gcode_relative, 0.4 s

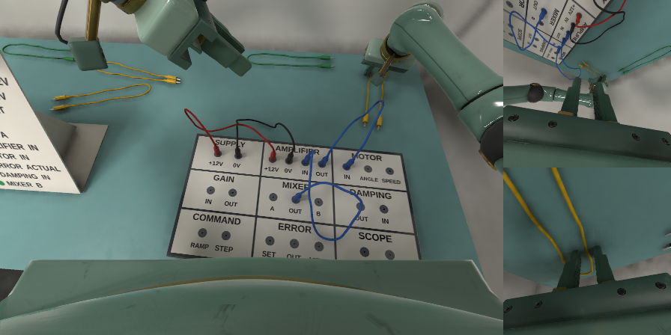R 700 -358 15, 39 -13 -91, 32 95 0, 22. L 421 19 300, 19 -58 -79, 95 30 1, 21. Base. Head 0 66. Camera 178 0 499, 41 0 -91, 0 -100 0

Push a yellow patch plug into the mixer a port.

T1 G91 G1 X0.0 Y0.0 Z0.0 A0.0 B0.0 C0.0 S21.5
